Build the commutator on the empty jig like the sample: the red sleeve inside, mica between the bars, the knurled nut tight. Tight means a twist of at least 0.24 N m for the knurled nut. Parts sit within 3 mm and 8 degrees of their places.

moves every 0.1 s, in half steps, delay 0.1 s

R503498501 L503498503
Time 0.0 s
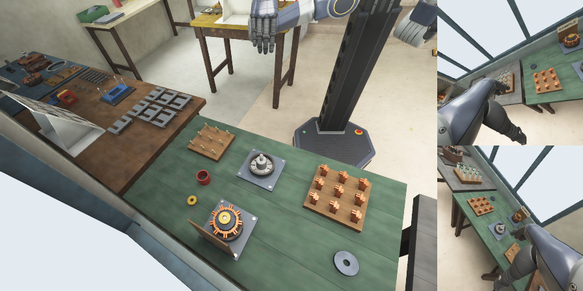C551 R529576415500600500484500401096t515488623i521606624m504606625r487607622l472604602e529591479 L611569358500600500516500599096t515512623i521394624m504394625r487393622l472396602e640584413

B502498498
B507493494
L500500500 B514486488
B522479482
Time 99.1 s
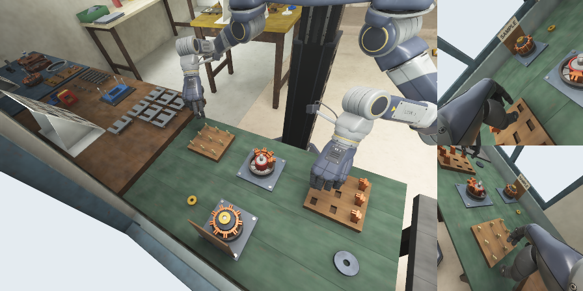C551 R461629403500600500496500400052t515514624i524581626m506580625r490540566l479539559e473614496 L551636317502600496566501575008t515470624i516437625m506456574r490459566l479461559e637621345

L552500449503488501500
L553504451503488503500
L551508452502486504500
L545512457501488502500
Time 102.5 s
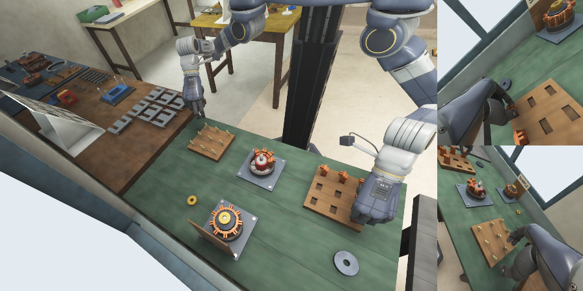C551 R461629403500600500496500400052t515514624i524581626m506580625r490540566l479539559e473614496 L569646298500600500554500584000t515465625i516443626m506456574r490459566l479461559e646625357

Lt501491496i502509496m500500497r500500497l501500497
Li501508497m500500497r500500497
Lt501492498i501507498m500500497r500500497l501499497
Lt500495499i500504499m500500497r500500497
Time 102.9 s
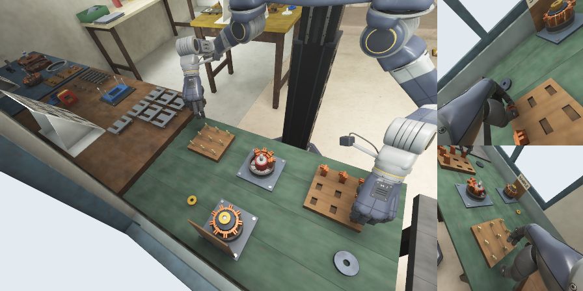C551 R461629403500600500496500400052t515514624i524581626m506581625r490540566l479539559e473614496 L569647298500600500554500584000t515464624i516444625m506456571r490460563l479461557e646625357

Lm500500497r500500497l500500498
Lm500500497r500499498l500499499
Lt501493498i501507498l500499499
Lt501492498m500500498r500499498l500499499
Lm500500498l500500499
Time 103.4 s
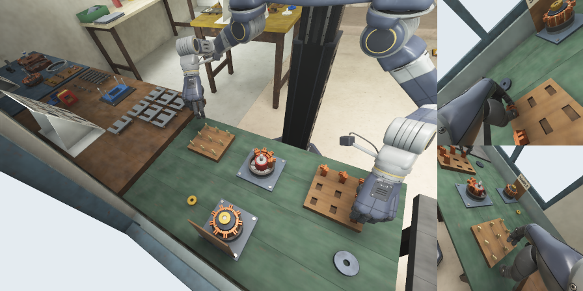C551 R461629403500600500496500400052t515514624i524581626m506580625r490540566l479539559e473614496 L569647298500600500554500584000t515464624i516444626m506456567r490459559l479459554e646625357

Lr500499498l500500499
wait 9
L500500500t501496499i501504499
Lt499500500i500501500
Lt500502500i500498500
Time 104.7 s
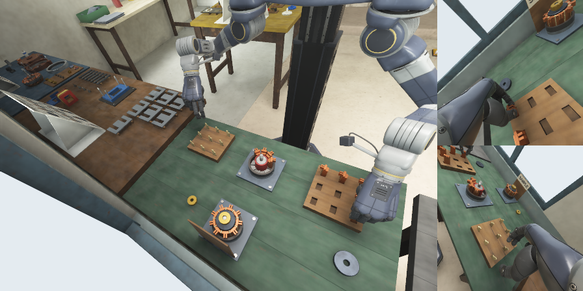C551 R461629403500600500496500400052t515514624i524581626m506580625r490540566l479539559e473614496 L569647298500600500554500584000t515464624i516443626m506456566r490458558l479459553e646625357

Lt500503500i499497500
Lt500503500i499496500
hold
Lt500494500i501506500m500501509r500502508l500502507
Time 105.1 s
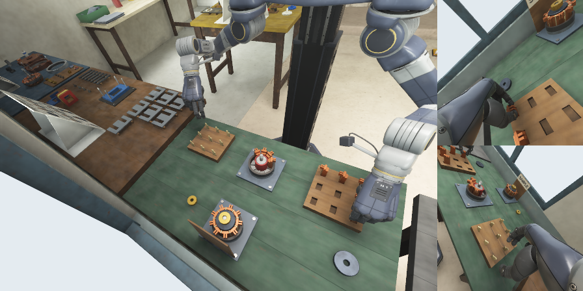C551 R461629403500600500496500400052t515514624i524581626m506580625r490540566l479539559e473614496 L569647298500600500554500584005t515468625i515440626m506456566r490458558l479459553e646625357

hold
Lt500493499i501508499
hold
Lt501490496i502511496m500499498r500500499l500499499
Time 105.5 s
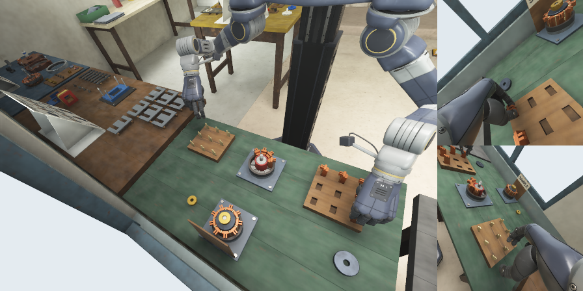C551 R461629403500600500496500400052t515514624i524581626m506580625r490540566l479539559e473614496 L569647298500600500554500584000t515465625i516444627m506457574r490460566l478461560e646625357

Lt502484494i503517493m500500497r500500497l501500497
Lt502482494i503518493m500500497l501499497
Li503517493m500500497r500500497
Lm500500497r500500497l501500498
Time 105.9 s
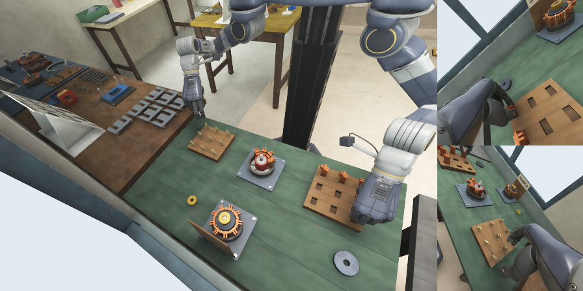C551 R461629403500600500496500400052t515514624i524581626m506581625r490540566l479539559e473614496 L569647298500600500554500584000t515464625i516445626m506457571r490460563l479460557e646625357

Lt502483494m500500497l500500498
Lm500500497r500500497l500500498
hold
L501496502m500500497r500499497l500499498
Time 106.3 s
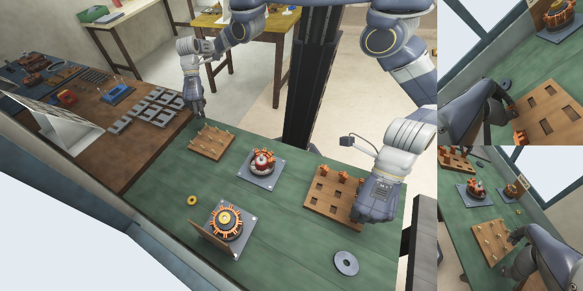C551 R461629403500600500496500400052t515514624i524581626m506580625r490540566l479539559e473614496 L569647298500600500554500584000t515464625i517445626m506456567r490460560l479460554e646625357

L501492502
L501482502t503483494m500500497l500499498
L499472503m500499498r499499499l500499498
L499456503
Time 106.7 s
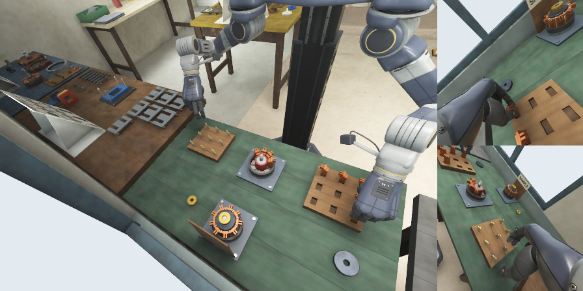C551 R461629403500600500496500400052t515514624i524581626m506580625r490540566l479539559e473614496 L569644298500600500554500584000t515464625i517445626m506456564r490459557l479459552e646624356

L500442504e503468466
L494440507m500499499r500499499
L483446512
L468466522499500498500
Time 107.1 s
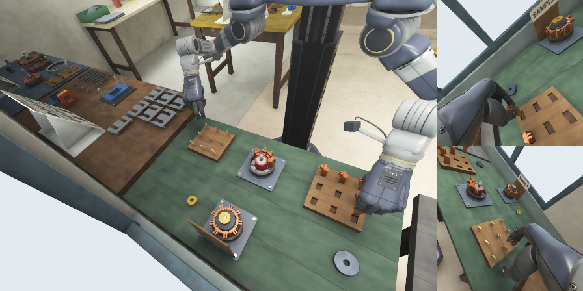C551 R461629403500600500496500400052t515514624i524581626m506580625r490540566l479539559e473614496 L568633299500600500554500584000t515464625i517445626m506455563r490458556l478458551e646619350

L455486532
L450496535499500498500e469490468
L450498535499500498500
L450498535
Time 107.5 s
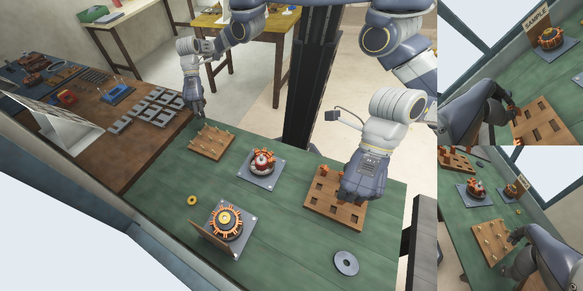C551 R461629403500600500496500400052t515514624i524581626m506581625r490540566l479539559e473614496 L558629306502600499554500584000t515464625i517445626m506455563r490458556l478458551e640616342

L446498536497500499500
L447498538
L449496539499500498500e449488467
L449496539499500498500
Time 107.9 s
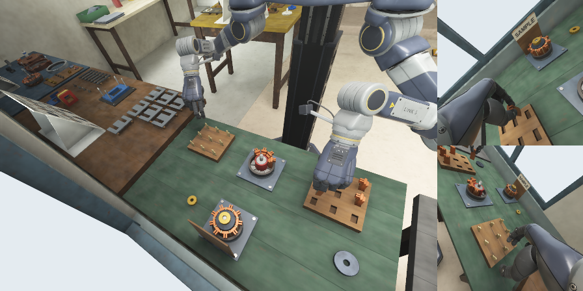C551 R461629403500600500496500400052t515514624i524581626m506580625r490540566l479539559e473614496 L546629314503600498553500585000t515464625i517445626m506455563r490458556l478458551e630615336

L448496537499500498500t504483494i502516493
L448496537499500498500
L448496537499500498500e436486477
L450498536499500498500
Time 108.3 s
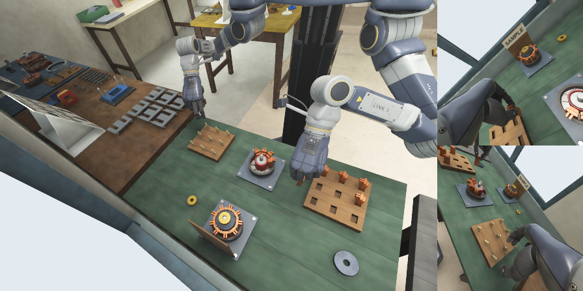C551 R461629403500600500496500400052t515514624i524581626m506580625r490540566l479539559e473614496 L534629322504600498553500585000t516464625i517445626m506455563r490458556l478458551e617612329

L450498536497500499500
L450496536497500499500
L450496535
L448496535499500498500e434484498
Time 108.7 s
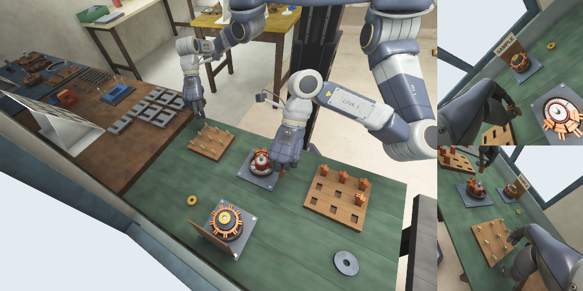C551 R461629403500600500496500400052t515514624i524581626m506580625r490540566l479539559e473614496 L522629330506600496553500585000t516464625i517445626m506455563r490458556l478458551e602610327

L448498537
L449498539499500498500
L452496540
L454496541497500499500e437484511
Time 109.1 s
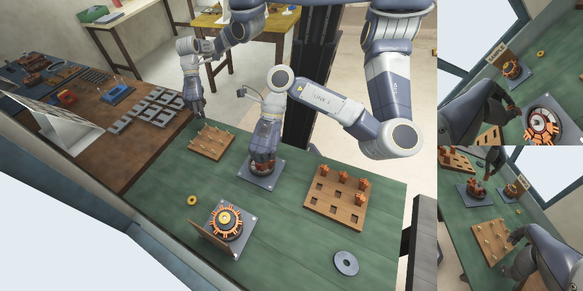C551 R461629403500600500496500400052t515514624i524581626m506580625r490540566l479539559e473614496 L510628338508600496553499585000t516464625i517445626m506455563r490458556l478458551e587607327

L460496543
L476496551
L493498555
L503506542
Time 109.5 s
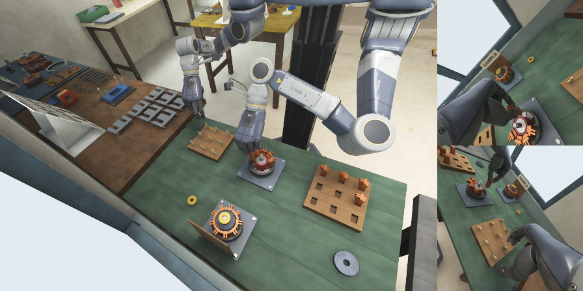C551 R461629403500600500496500400052t515514624i524581626m506580625r490540566l479539559e473614496 L503628348508600495553500585000t516464625i517445626m506455563r490458556l478458551e574605331

L507510525
L507506512
L503502503
hold
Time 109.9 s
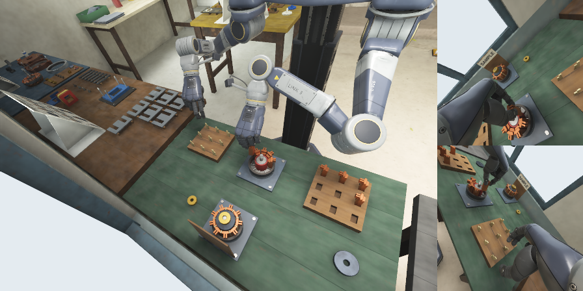C551 R461629403500600500496500400052t515514624i524581626m506580625r490540566l479539559e473614496 L503630353508600495553500585000t516464625i517445626m506455563r490458556l478458551e571606333

hold
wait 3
L504498500
hold
hold
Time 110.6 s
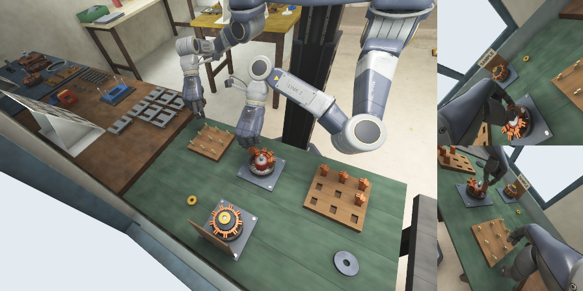C551 R461629403500600500496500400052t515514624i524581626m506581625r490540566l479539559e473614496 L503630353508600495553500585000t516464625i517445626m506455563r490458556l478458551e571606333

hold
L504500500497498497500
hold
L503504501495496498500
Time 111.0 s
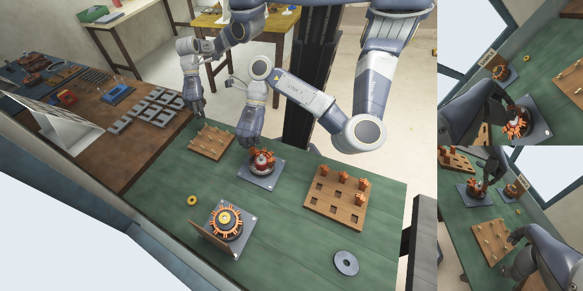C551 R461629403500600500496500400052t515514624i524581626m506581625r490540566l479539559e473614496 L504630353509599494553500585000t516464625i517445626m506455563r490458556l478458551e571606333

L501510502494496496500
L501514502e494498501
L503516501497498499500
L504514498
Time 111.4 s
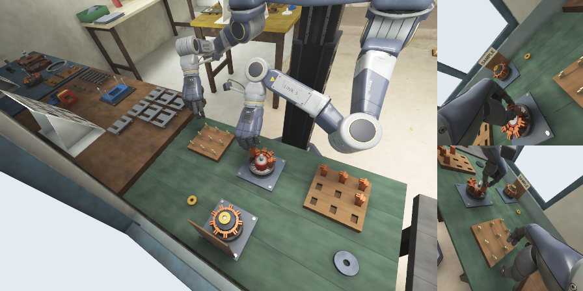C551 R461629403500600500496500400052t515514624i524581626m506580625r490540566l479539559e473614496 L504632353511599491551502586000t516464625i517445626m506455563r490458556l478458551e569606334

L504514500497498499500
L504516500497498499500
L503516501497498499500
L503512501
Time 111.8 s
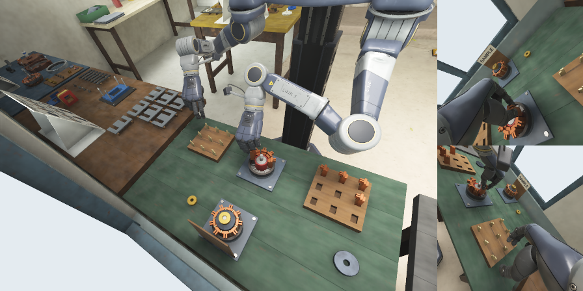C551 R461629403500600500496500400052t515514624i524581626m506580625r490540566l479539559e473614496 L504636353512599489550503587000t516464625i517445626m506455563r490458556l478458551e570608334

L503506501
L504502500
hold
L503498501
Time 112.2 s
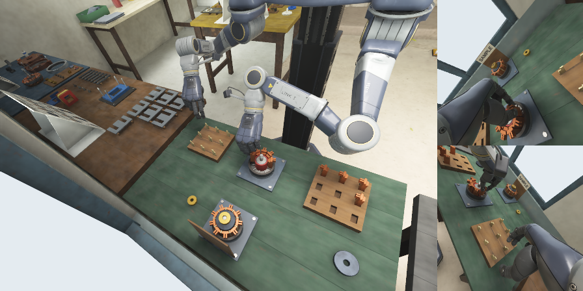C551 R461629403500600500496500400052t515514624i524581626m506580625r490540566l479539559e473614496 L504638353513599489549504587000t516464625i517445626m506455563r490458556l478458551e570609335

hold
hold
L503500501
L503502501
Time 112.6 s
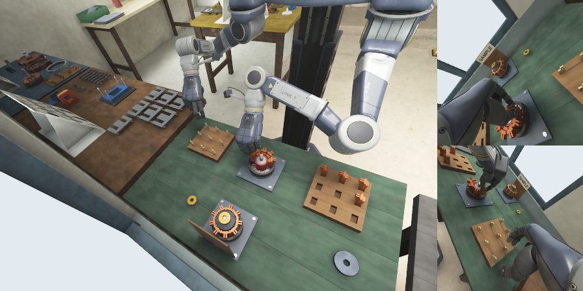C551 R461629403500600500496500400052t515514624i524581626m506580625r490540566l479539559e473614496 L504638353513599489549504587000t516464625i517445626m506455563r490458556l478458551e570609335

L501506502497500499500
L501508502
L503508501
L504508498
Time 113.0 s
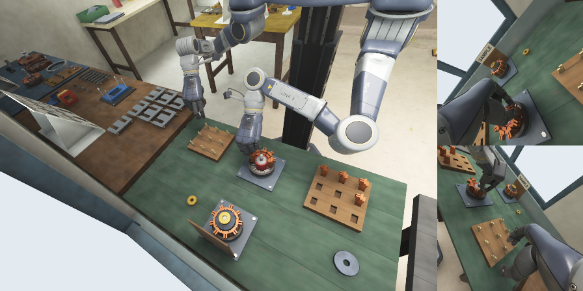C551 R461629403500600500496500400052t515514624i524581626m506580625r490540566l479539559e473614496 L504640353513598488549504587000t516464625i517445626m506455563r490458556l478458551e570609335

L502506499
L503504501
hold
hold
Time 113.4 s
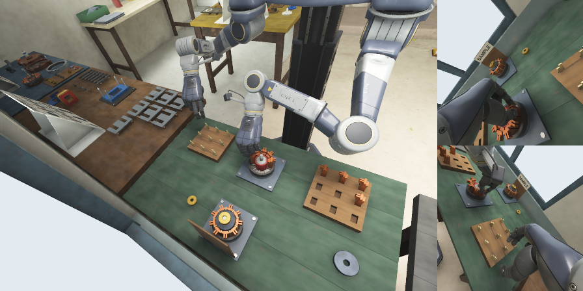C551 R461629403500600500496500400052t515514624i524581626m506581625r490540566l479539559e473614496 L504641353513598488549504587000t516464625i517445626m506455563r490458556l478458551e570610335

hold
L503500501501500502500
L503504501
L503506501501500502500
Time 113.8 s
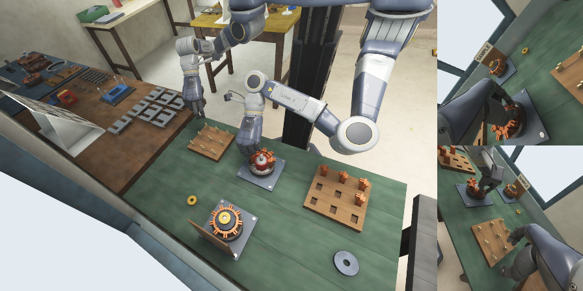C551 R461629403500600500496500400052t515514624i524581626m506580625r490540566l479539559e473614496 L504642353513598488549504587000t516464625i517445626m506455563r490458556l478458551e571610335

L501506502
hold
L503500501
hold
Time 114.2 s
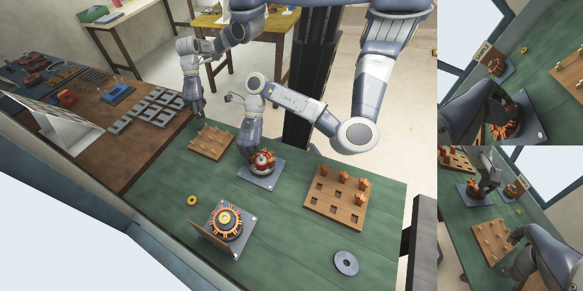C551 R461629403500600500496500400052t515514624i524581626m506580625r490540566l479539559e473614496 L504643353512599488549504587000t516464625i517445626m506455563r490458556l478458551e571611335

hold
Lt503485495i501513495
Lt501494498i500506498
Lt500501500i501500500
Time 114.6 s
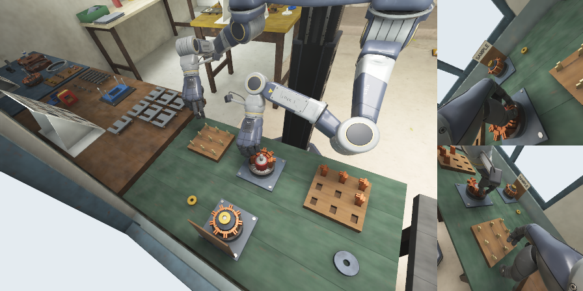C551 R461629403500600500496500400052t515514624i524581626m506580625r490540566l479539559e473614496 L504643353512599488549504587000t516464625i516445626m506455563r490458556l478458551e571611335

Lt500502500i501498500
Lt500503500i500497500
Lt500504500i500496500
L503500501t500503500
